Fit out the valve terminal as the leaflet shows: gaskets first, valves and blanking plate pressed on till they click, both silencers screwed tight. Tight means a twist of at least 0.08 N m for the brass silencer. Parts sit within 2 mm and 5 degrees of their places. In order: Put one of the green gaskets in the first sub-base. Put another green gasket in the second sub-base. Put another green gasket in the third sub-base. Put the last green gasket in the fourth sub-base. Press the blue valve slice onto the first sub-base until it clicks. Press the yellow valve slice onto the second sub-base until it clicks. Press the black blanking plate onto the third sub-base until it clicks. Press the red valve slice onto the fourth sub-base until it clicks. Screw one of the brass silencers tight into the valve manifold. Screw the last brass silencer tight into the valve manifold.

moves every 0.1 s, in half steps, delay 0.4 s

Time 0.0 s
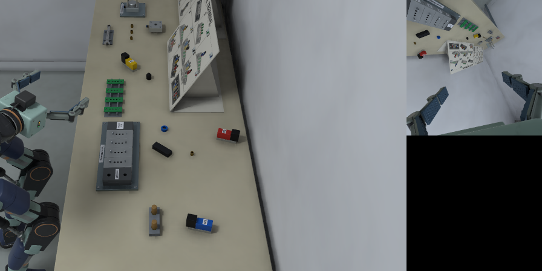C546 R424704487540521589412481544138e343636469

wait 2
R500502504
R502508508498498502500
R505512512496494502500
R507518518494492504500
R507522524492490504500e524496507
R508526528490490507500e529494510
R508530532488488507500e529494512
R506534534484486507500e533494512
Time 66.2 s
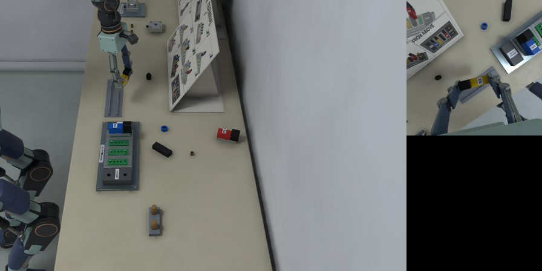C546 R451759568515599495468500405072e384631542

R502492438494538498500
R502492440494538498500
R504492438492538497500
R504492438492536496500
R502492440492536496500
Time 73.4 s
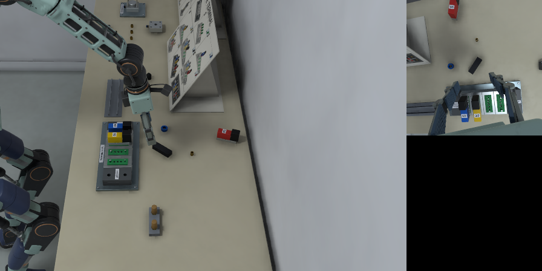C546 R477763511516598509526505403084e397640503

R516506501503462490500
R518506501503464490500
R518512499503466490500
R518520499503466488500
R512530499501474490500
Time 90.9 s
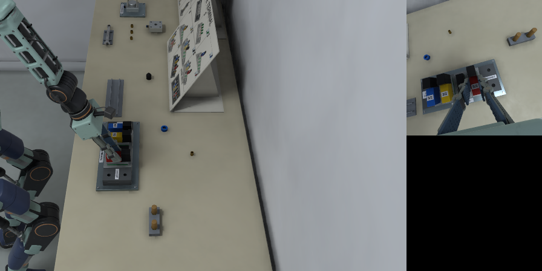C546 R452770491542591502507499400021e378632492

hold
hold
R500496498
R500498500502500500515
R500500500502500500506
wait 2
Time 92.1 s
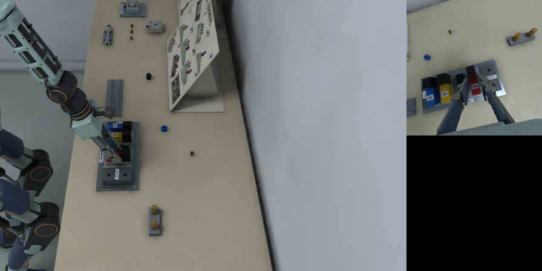C546 R452770491542591502507499400028e378632492

R534464460499500514500
R550494439499500520505
R560514428499498522500
R557516424499500522500
R560514426499500520500
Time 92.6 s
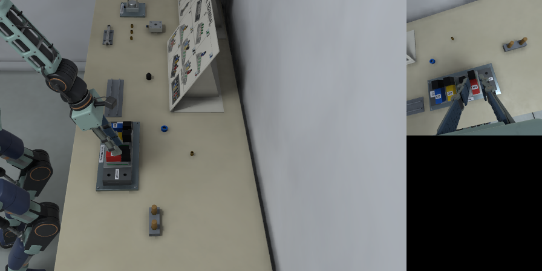C546 R454757488539592501507499400028e370628492

R560516426497500520500e568568458
R558516426497500522500
R559516424497502520500
R554524433497502518500
R545530445497500514500
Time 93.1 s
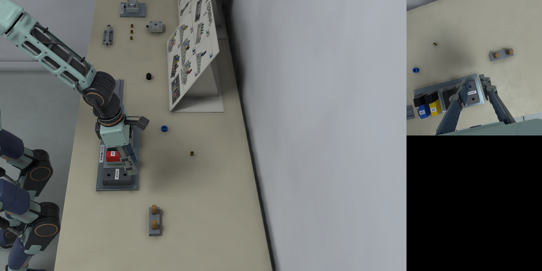C546 R470760468519598502507500400033e388644479

R528536466496500508500
R513532485
R504520494498500500500
R502506498
hold
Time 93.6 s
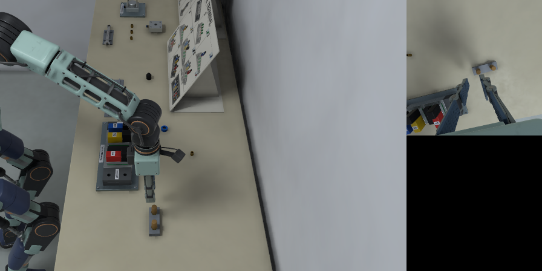C546 R483766451501600501507501400033e405666474

hold
R500500500
hold
R500504500
R502518498
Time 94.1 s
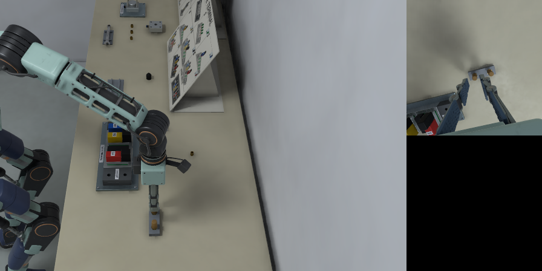C546 R484770450500600500507500400033e407668474

R504534496498500500500
R504542498
R502538500
R498522500
R500508500
hold
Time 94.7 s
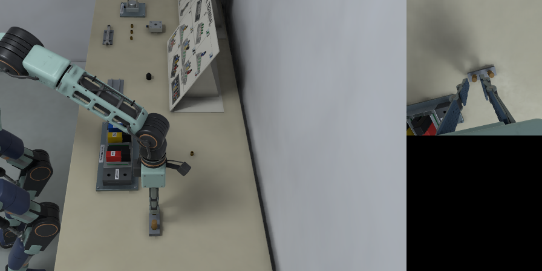C546 R484774449500600499507499400033e408670474

R500500500500500498468
hold
R500498498500500500500
hold
R500500500
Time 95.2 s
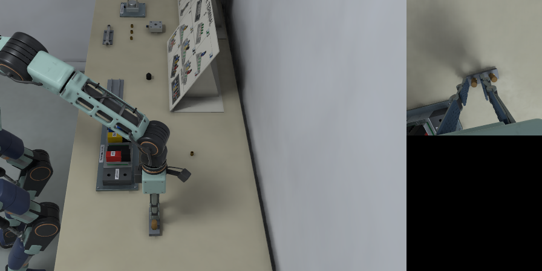C546 R485779449500600499507499400033e409672474

hold
R500500500
hold
hold
R500476500
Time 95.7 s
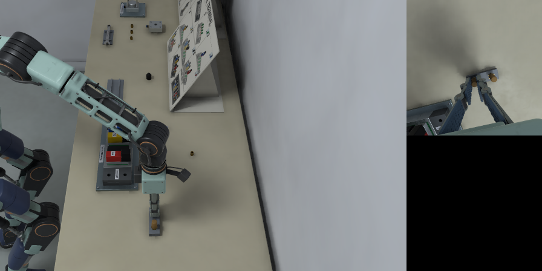C546 R485779449500600499507499400014e409672474

R496454504
R479442523
R463448546
R448460567e457426521
R437474578
R433482582
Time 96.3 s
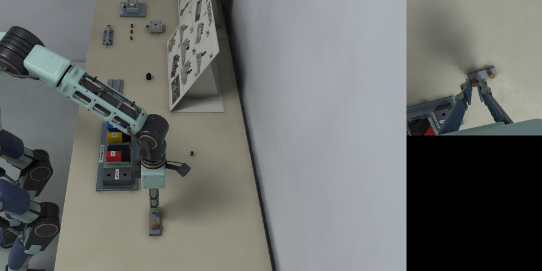C546 R483771451501600499507499400014e406665475

R435484580
R444498570
R457512553
R478528529
R491534513
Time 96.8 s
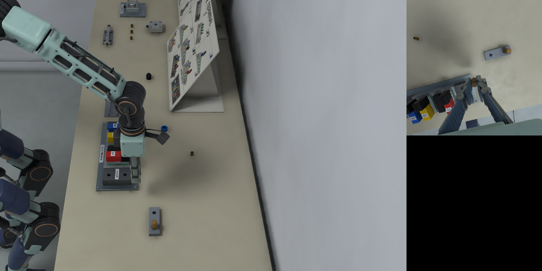C546 R469764469502600498507498400014e396649481

R498524502
R500510500
R500502500
hold
hold
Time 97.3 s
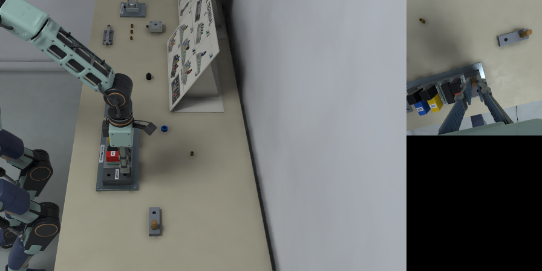C546 R461770479501600499507499400014e394644486

hold
R498506500498500502500
R498514500
R498516500
R498512500
R500508500
hold
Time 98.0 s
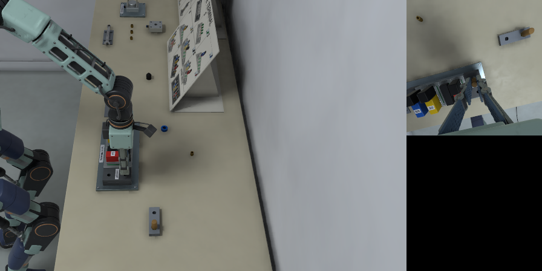C546 R461771479500600498507498400014e395645486

R498502500500500502500
R498500500
hold
R498500500500508500500
R498500500500542500500
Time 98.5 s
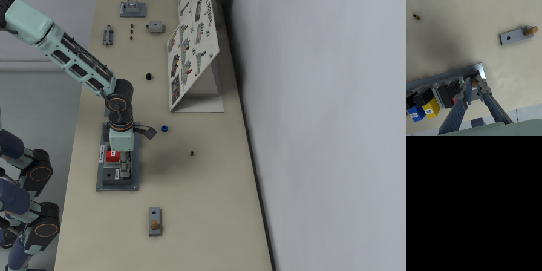C546 R461773479500600498507498400014e396646486

R498500500500582502500e509496519
R498500500498600502500
R498502500498604500500
R498502500498602500500
R498502500498604500500
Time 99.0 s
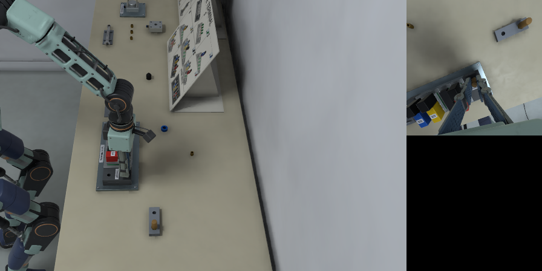C546 R461773479500600498486498401014e396645487

R498502500498604500500e512498531
R498502500498604500500
R498502500498602500500
R498502500498602500500
R500502500498604500500
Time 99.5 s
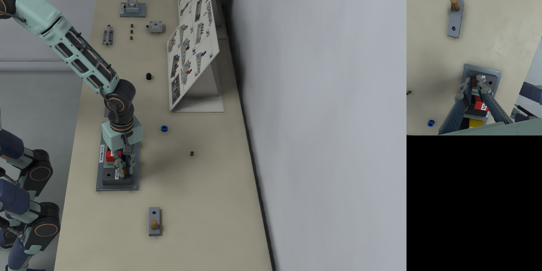C546 R461773479499600498407499465014e400644497

R500502500498604500500e514504529
R500502500498604500500
R500502500498604500500
R500502500498604500500
R500502500498602500500
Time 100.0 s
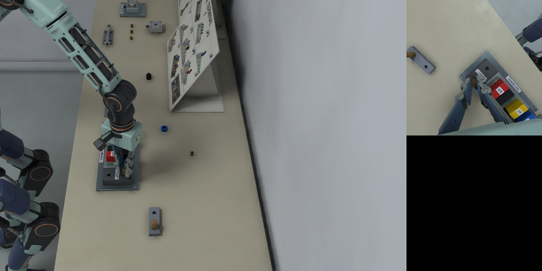C546 R461773479499600499412500548014e402644504

R502502498496602500500
R502502498496596500500e512508529
R502502498498560500500
R502502498498522500500
hold
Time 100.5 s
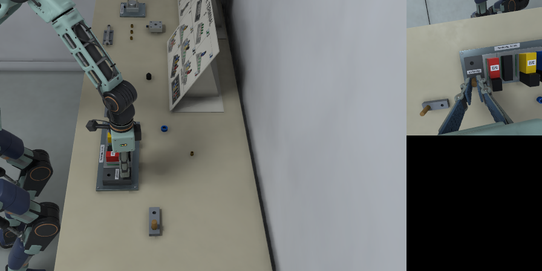C546 R461773479499600500490500599014e405645513

hold
R502502496498498500515
R502502496498498500509
hold
hold
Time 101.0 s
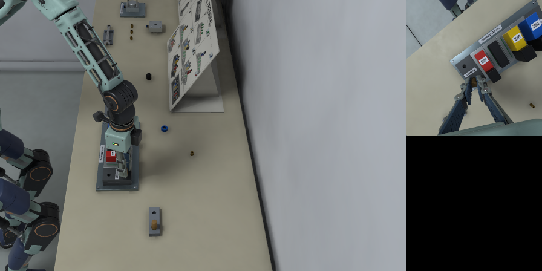C546 R461773480499600500527501596014e407645517

R500500502500492500500
R500500502502454500500
R500500500502414500500
R500500498502396500500
R500500500502394500500
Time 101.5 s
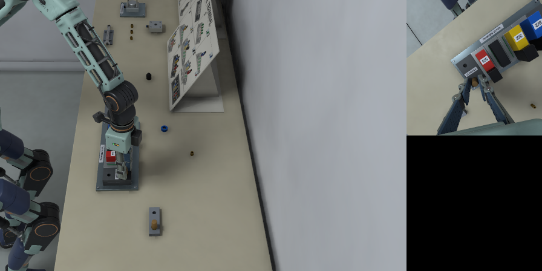C546 R461773479498600499526502597024e407646517

R500498500502392500500
R500498500500390502500e486496463
R500500502500392502500
R500500502502392500500
R500500500502394500500
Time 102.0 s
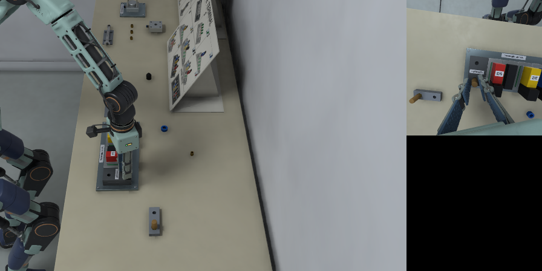C546 R461773479499600499437500578024e404644509

R500500500502392500500
R500500500502392502500
R500500500502392502500
R500500500502392502500
R500500500502392500500e486506461
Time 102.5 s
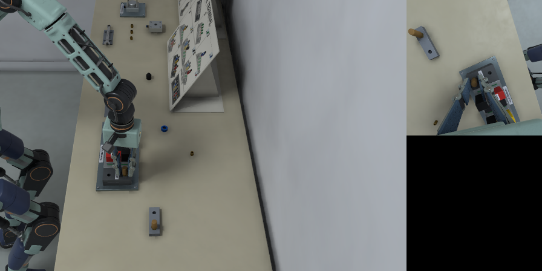C546 R461773479499600498400499498024e401644501

R500500500502390500500
R500500500502394500500
R500500502502392500500
R500500500502392500500
R500500500500392500500e487512459
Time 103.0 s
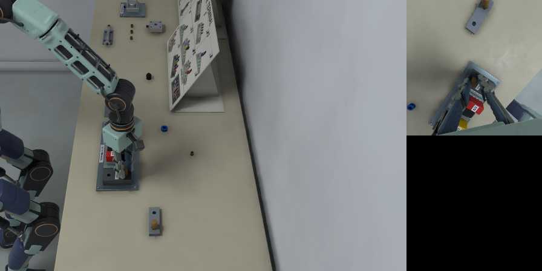C546 R461773479499600498458498409024e397645490

R500500500500392500500
R498500500502394502500
R500500500502392502500
R500500500502392500500
R500500500502392500500
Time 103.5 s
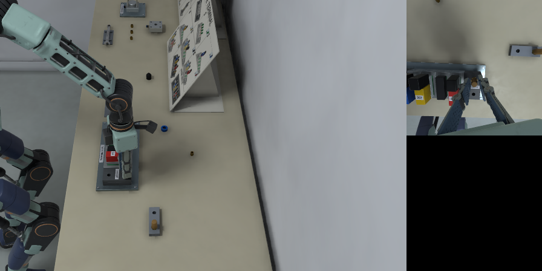C546 R461773479500600498555499417024e394647480

R500500500500394500500e488522463
R502500500502390500500
R500500500502390500500
R500500500502400500500
R500500502500438500500
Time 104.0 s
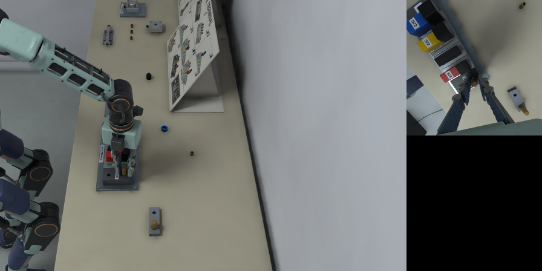C546 R461773479499600499600501502024e391653471

R500500500500478500500
hold
R500500500500500500477
hold
hold
